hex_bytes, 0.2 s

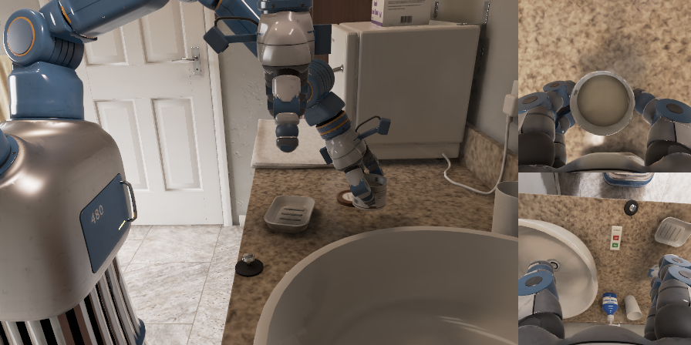R 27 123 464, 0 100 0, 6 0 100, 115, tips 0 -72 116, 15 70 117, -15 70 117. L 187 320 676, 48 87 -14, -29 0 -96, 54, tips 0 38 116, 15 -39 118, -15 -39 118. Camera 408, -2 39 92, 100 5 0

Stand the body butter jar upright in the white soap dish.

800800800800800800000800800800800800800800800800746811757800800800A6C800800800800800800800800800
